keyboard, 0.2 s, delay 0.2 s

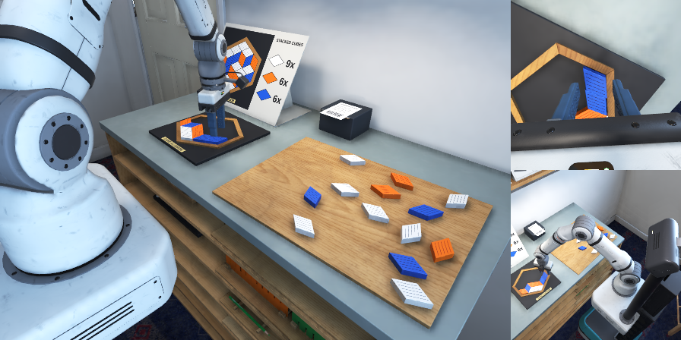R -117 402 847, 0 100 0, -31 0 -95, 45. Base. Camera 466, -1 54 84, 100 2 0

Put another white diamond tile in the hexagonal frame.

> d43 r2 s13 q2
